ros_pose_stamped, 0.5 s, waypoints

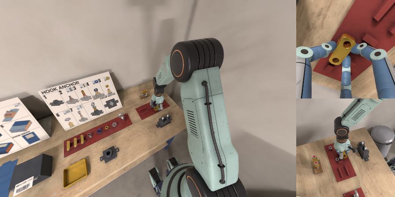R 453 -82 31, 0 0 -100, 99 15 0, 24, tips 0 -27 147, 14 10 147, -14 10 147. Base. Camera 46 178 675, 60 -27 -75, -41 -91 0
pose: {position: {x: 0.4532, y: -0.0823, z: 0.0314}, orientation: {x: -0.650, y: -0.760, z: -0.001, w: 0.001}}
gripper: {position: 0.0244}
thumb: {thumb_x: 0.0000, thumb_y: -0.0268, thumb_z: 0.1467}
index: {index_x: 0.0142, index_y: 0.0096, index_z: 0.1473}
middle: {middle_x: -0.0135, middle_y: 0.0097, middle_z: 0.1470}
base: {forward: 0.0000, left: 0.0000, turn_left: 0.000}

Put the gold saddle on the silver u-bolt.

pose: {position: {x: 0.4410, y: -0.0817, z: 0.0795}, orientation: {x: -0.650, y: -0.760, z: -0.001, w: 0.001}}
gripper: {position: 0.0102}
thumb: {thumb_x: 0.0000, thumb_y: -0.0129, thumb_z: 0.1412}
index: {index_x: 0.0136, index_y: 0.0026, index_z: 0.1457}
middle: {middle_x: -0.0121, middle_y: 0.0025, middle_z: 0.1450}
base: {forward: -0.0006, left: -0.0001, turn_left: 0.000}
